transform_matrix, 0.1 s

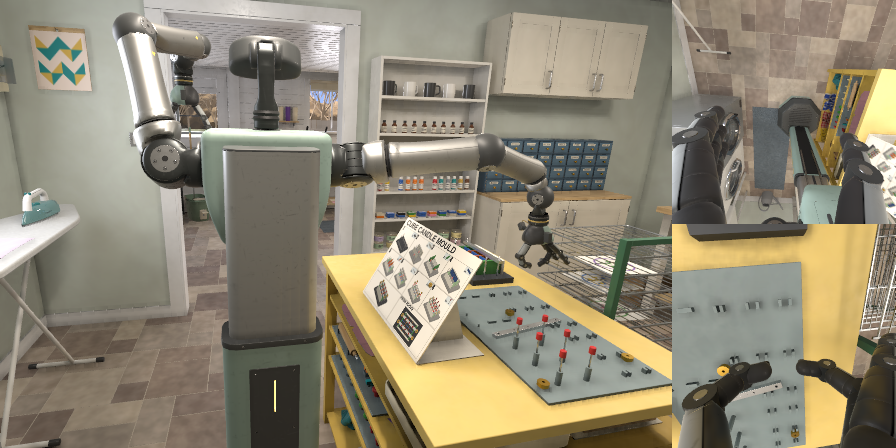R 61 -870 969, -1 -9 -100, -1 -100 9, 24, tips 0 -22 129, 23 101 130, 0 20 130, -23 102 129. L 509 224 1363, 0 0 -100, 0 -100 0, 126, tips 0 76 145, 23 -74 147, 0 -74 147, -23 -74 147. Base. Camera -976 56 1432, 94 -23 -26, -23 -97 3
right matrix: 1.000 -0.008 -0.006 0.061 -0.008 -0.996 -0.090 -0.870 -0.005 0.090 -0.996 0.969; gripper: 0.024; thumb: 0.000 -0.022 0.129; index: 0.023 0.101 0.130; middle: 0.000 0.020 0.130; ring: -0.023 0.102 0.129
left matrix: 1.000 -0.001 -0.001 0.509 -0.001 -1.000 0.003 0.224 -0.001 -0.003 -1.000 1.363; gripper: 0.126; thumb: 0.000 0.076 0.145; index: 0.023 -0.074 0.147; middle: 0.000 -0.074 0.147; ring: -0.023 -0.074 0.147
base: 0.000 0.000 0.000

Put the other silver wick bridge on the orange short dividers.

right matrix: 1.000 -0.009 -0.005 0.059 -0.009 -0.996 -0.092 -0.869 -0.004 0.092 -0.996 0.971; index: 0.023 0.103 0.129
left matrix: 1.000 -0.001 0.001 0.508 -0.001 -1.000 0.001 0.226 0.001 -0.001 -1.000 1.363
base: -0.039 0.000 0.001
